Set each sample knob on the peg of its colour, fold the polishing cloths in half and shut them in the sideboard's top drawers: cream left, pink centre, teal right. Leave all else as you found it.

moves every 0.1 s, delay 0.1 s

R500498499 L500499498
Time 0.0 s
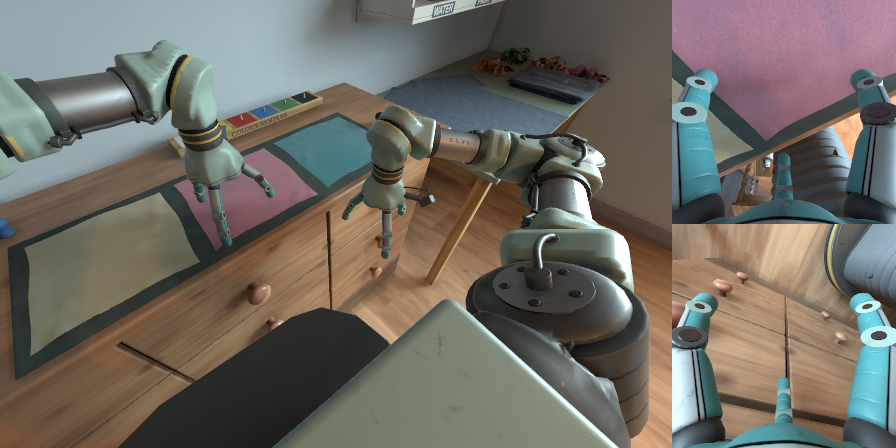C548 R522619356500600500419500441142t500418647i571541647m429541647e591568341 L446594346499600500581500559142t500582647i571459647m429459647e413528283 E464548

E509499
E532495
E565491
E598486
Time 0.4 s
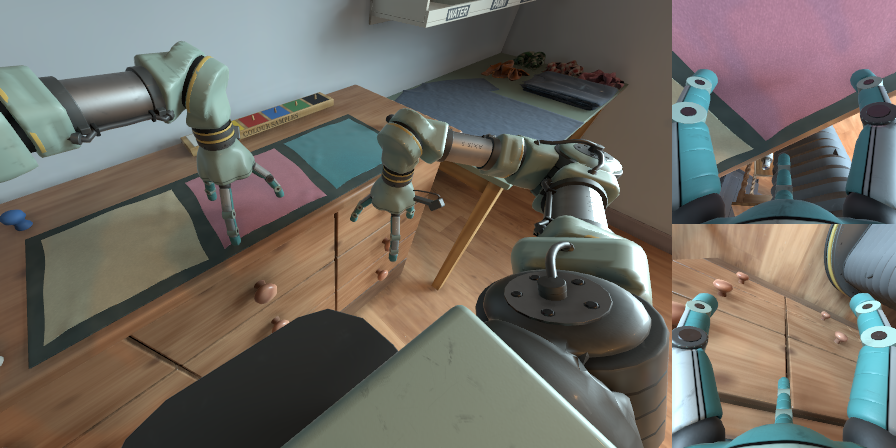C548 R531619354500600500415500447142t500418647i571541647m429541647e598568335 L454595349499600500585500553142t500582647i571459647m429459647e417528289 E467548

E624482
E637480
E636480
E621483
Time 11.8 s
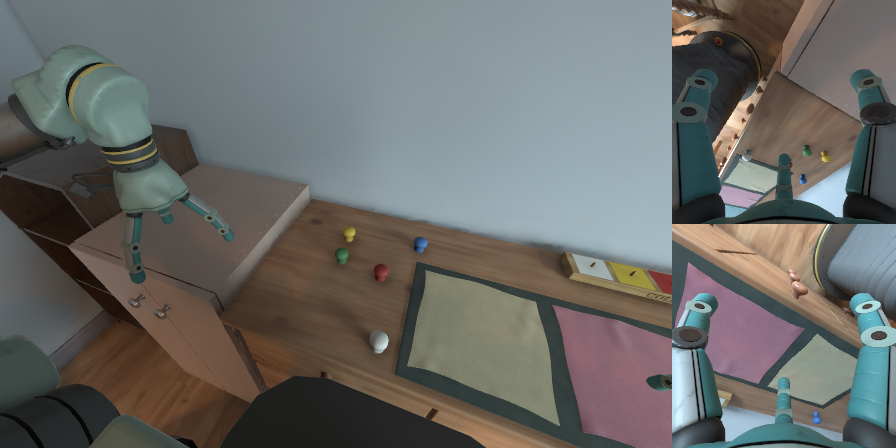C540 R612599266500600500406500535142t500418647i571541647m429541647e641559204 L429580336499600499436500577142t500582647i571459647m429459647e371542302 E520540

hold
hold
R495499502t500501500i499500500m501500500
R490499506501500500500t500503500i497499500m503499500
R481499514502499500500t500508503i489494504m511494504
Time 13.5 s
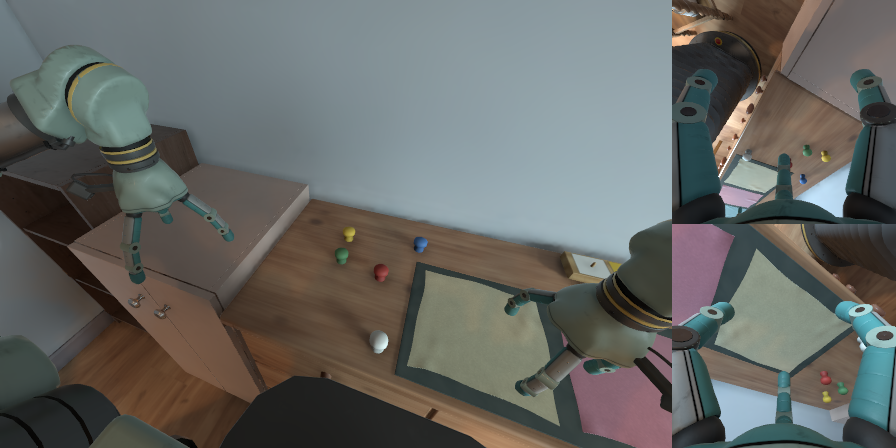C540 R573599298498599512405494530116t500435646i557533647m443533647e631567258 L429580336499600499436500577142t500582647i571459647m429459647e371542301 E520540

R451500537505499501500t500504500i495498500m505498500
R451499538505499501500t500506500i495498500m505498500
R451500538505498501500t500508500i495498500m505498500e464495543
R452500538505498502500i496497500m504497500
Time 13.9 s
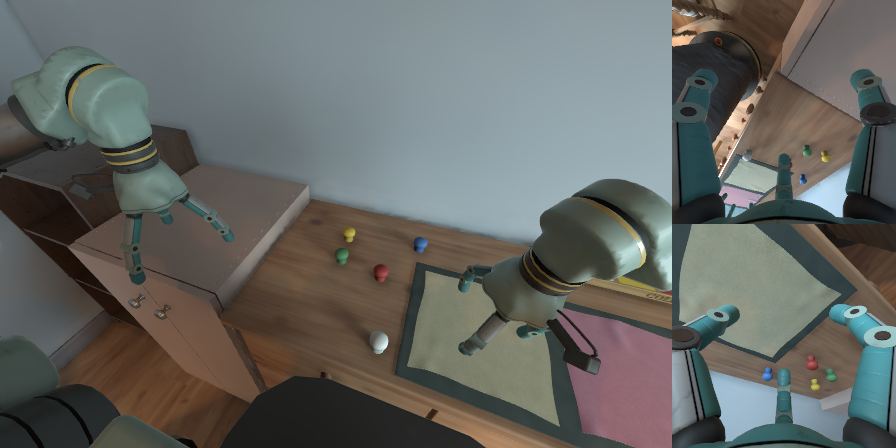C540 R557600311496599517404491528104t500441646i552530647m448530647e620566275 L429580336499600499436500577142t500582647i571459647m429459647e371542301 E520540

R453500538505498501500t500506500i496497500m504497500
R454501539505498501500t500505500i496497500m504497500
R455503540505498501500t500506500i495497500m505497500
R455505542505498502500i495497500m505498500e460499528
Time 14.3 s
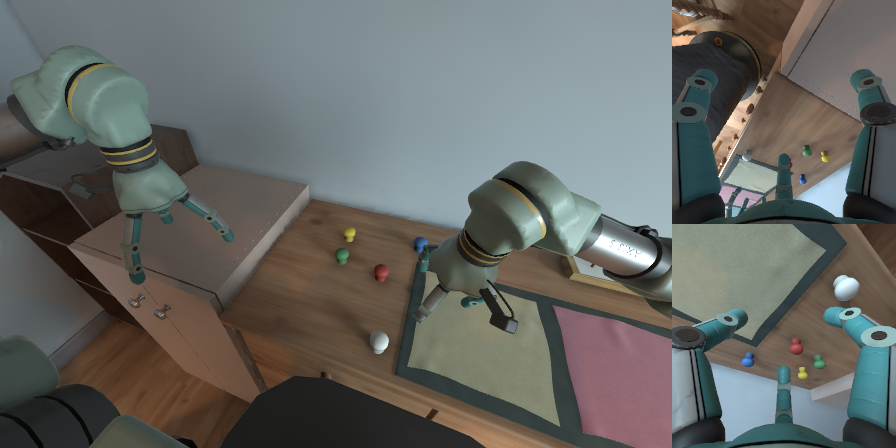C540 R541600324495598521404489526090t500449646i547527646m453527646e607565287 L429580336499600499436500577142t500582647i571459647m429459647e371542301 E520540

R456507543505498502500t500504500i495498500m505498500e459497526
R458508544t500504500i495498500m504497500
R460510544504499501500t500505500i496498500m504497500
R461511545504499501500t500504500i496497500m504497500e457498520
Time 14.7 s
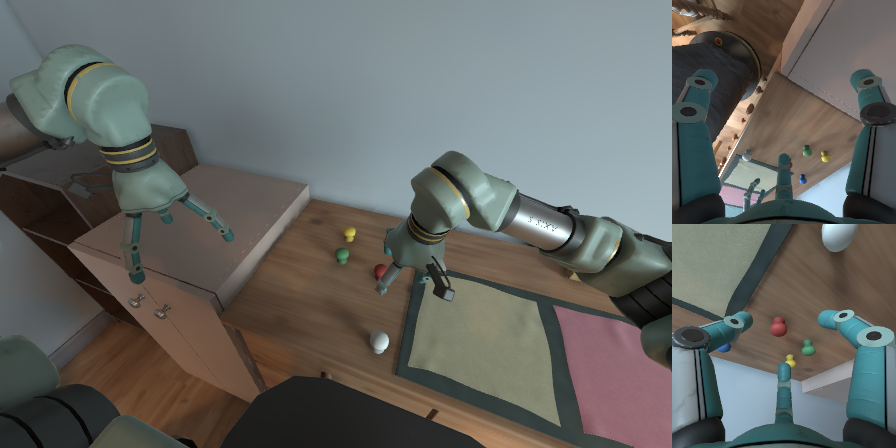C540 R527602339493596525404487523079t500455646i542524646m458524646e594564296 L429580336499600499436500577142t500582647i571459647m429459647e372541301 E520540

R462512546504499501500t500505500i496497500m504498500
R462512546504499501500i496497500m504498500
R463513546504499501500t500504500i496498500m504498500
R466513543504499501500i496498500m504498500e453503512
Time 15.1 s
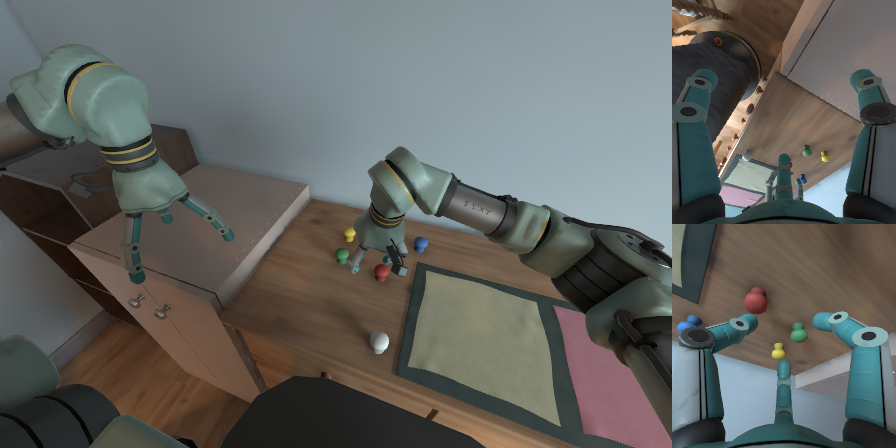C540 R514606354492596528404485522068t500461646i537521647m462522647e580563302 L430580336499600499436500577142t500582647i571459647m429459647e372541301 E520540

R470511538504499501500t500503500i496498500m504498500e458500509
R478508529t500501500i498499500m502499500e465499507
R485505520t500509498i489494497m511494497e474500504
R492502510t500501500i498499500m502499500
